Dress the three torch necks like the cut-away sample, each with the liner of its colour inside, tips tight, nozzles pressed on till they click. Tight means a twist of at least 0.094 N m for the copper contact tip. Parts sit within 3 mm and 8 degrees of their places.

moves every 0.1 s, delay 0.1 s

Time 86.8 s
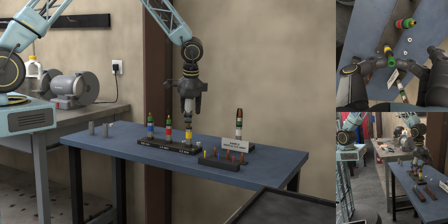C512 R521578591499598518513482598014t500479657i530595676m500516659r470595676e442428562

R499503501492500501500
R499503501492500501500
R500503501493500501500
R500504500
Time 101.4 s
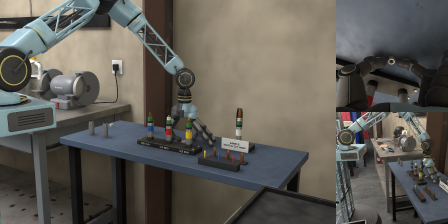C512 R518610618500600500597500477020t500477658i530625657m500520660r470621661e435460613

Rt500504500m500496500r500504496
Rm500495500
Rt500499500m500500501
Rt500500499i500498502m500498498r500503497
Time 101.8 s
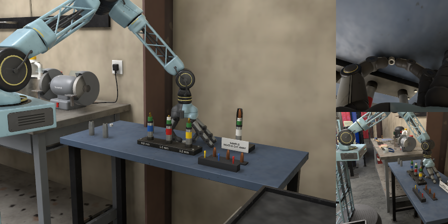C512 R518610618500600500597500477014t500479658i530625657m500516660r470620661e436460613

Rt500502498i500493506m500495497r500499500
R500497500t500504498i500493506m500493496r500495504
R500490500i500492506r500494505
R499479500500499499500t500505498i500492506m500494498r500494504
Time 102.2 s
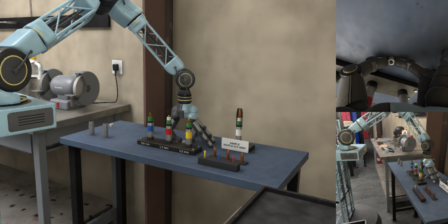C512 R518608618500600500597500477012t500479657i530617663m500515659r470613667e435459612

R500468499499499498500i500492506r500496503
R500458497499498497500i500492505r500497502
R500452495499497496500t500505498i500492505m500493497r500495503e475472492
R501451491499497495500i500492505r500498501e474471490
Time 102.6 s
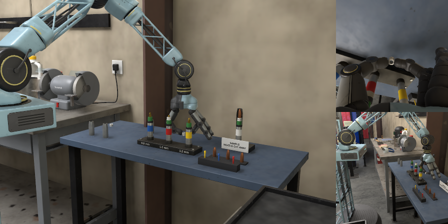C512 R518596617503600500598496479011t500480657i530608669m500515659r470609669e427449609

R501455489499497496500i500492505r500497502e477473489
R501463486499498496500i500493504r500496502
R502469482499498496500
R502475479499498497500
